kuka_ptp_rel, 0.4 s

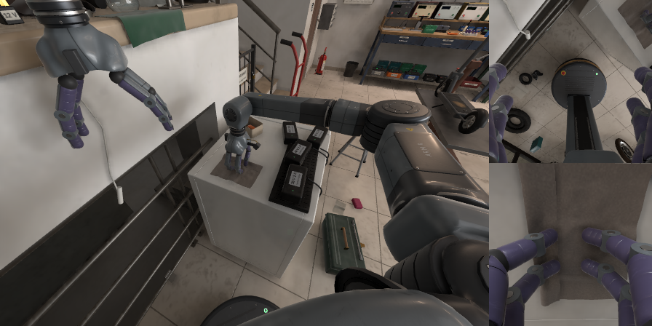R joints 87 47 -97 82 -90 81 81, 652 -193 869, 0 0 -100, -71 71 0, 28, tips 22 -24 176, 22 23 176, -22 23 176, -22 -23 176. L joints -26 147 44 96 -42 87 -51, 525 104 1216, 0 0 -100, 0 -100 0, 151, tips 22 88 176, 22 -88 176, -22 -88 176, -22 88 176. Torso joints 608. Head -20 45. Camera 126 -28 1432, 66 -24 -71, -34 -94 0

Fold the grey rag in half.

R: PTP_REL {A1 -0.12, A2 -0.11, A3 0.12, A4 -1.37, A5 0.13, A6 0.01, A7 -1.26}
R: GRIP(63.2)
R: SET_thumb({thumb_x 0.0, thumb_y -23.2, thumb_z -0.6})
R: SET_index({index_x 0.0, index_y 19.2, index_z 0.0})
R: SET_middle({middle_x 0.0, middle_y 19.8, middle_z -0.1})
R: SET_ring({ring_x 0.0, ring_y -25.2, ring_z -0.8})
